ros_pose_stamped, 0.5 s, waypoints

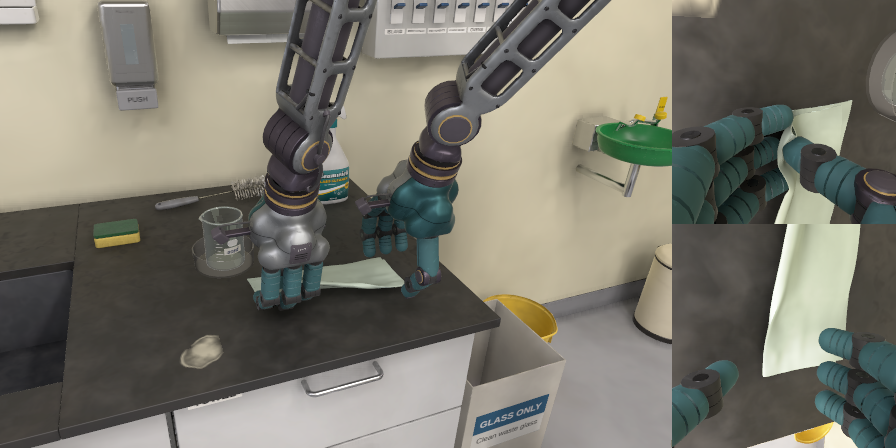R 507 445 913, 34 1 -94, 94 1 34, 82, tips 0 -63 232, 37 47 234, 0 47 235, -37 47 235. L 529 680 889, 34 0 -94, 94 0 34, 0, tips 0 13 231, 37 -3 233, 0 -15 236, -37 -3 233. Camera -264 893 1444, 82 -34 -46, -37 -93 3
right_pose: {position: {x: 0.5066, y: 0.4450, z: 0.9128}, orientation: {x: 0.693, y: 0.699, z: 0.125, w: 0.120}}
right_gripper: {position: 0.0822}
right_thumb: {thumb_x: 0.0000, thumb_y: -0.0630, thumb_z: 0.2319}
right_index: {index_x: 0.0368, index_y: 0.0471, index_z: 0.2342}
right_middle: {middle_x: 0.0000, middle_y: 0.0475, middle_z: 0.2346}
right_ring: {ring_x: -0.0368, ring_y: 0.0472, ring_z: 0.2345}
left_pose: {position: {x: 0.5287, y: 0.6803, z: 0.8886}, orientation: {x: 0.695, y: 0.698, z: 0.125, w: 0.122}}
left_gripper: {position: 0.0000}
left_thumb: {thumb_x: 0.0000, thumb_y: 0.0130, thumb_z: 0.2310}
left_index: {index_x: 0.0368, index_y: -0.0034, index_z: 0.2326}
left_middle: {middle_x: 0.0000, middle_y: -0.0145, middle_z: 0.2359}
left_ring: {ring_x: -0.0368, ring_y: -0.0026, ring_z: 0.2326}

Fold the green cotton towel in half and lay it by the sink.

right_pose: {position: {x: 0.5286, y: 0.4224, z: 1.0121}, orientation: {x: 0.696, y: 0.705, z: 0.098, w: 0.097}}
right_gripper: {position: 0.0707}
right_thumb: {thumb_x: 0.0000, thumb_y: -0.0507, thumb_z: 0.2319}
right_index: {index_x: 0.0369, index_y: 0.0480, index_z: 0.2340}
right_middle: {middle_x: 0.0000, middle_y: 0.0481, middle_z: 0.2340}
right_ring: {ring_x: -0.0369, ring_y: 0.0477, ring_z: 0.2342}
left_pose: {position: {x: 0.5275, y: 0.7343, z: 0.8882}, orientation: {x: 0.721, y: 0.671, z: 0.118, w: 0.127}}
left_thumb: {thumb_x: 0.0000, thumb_y: 0.0036, thumb_z: 0.2279}
left_index: {index_x: 0.0369, index_y: -0.0032, index_z: 0.2326}
left_middle: {middle_x: 0.0000, middle_y: -0.0045, middle_z: 0.2329}
left_ring: {ring_x: -0.0369, ring_y: -0.0016, ring_z: 0.2326}
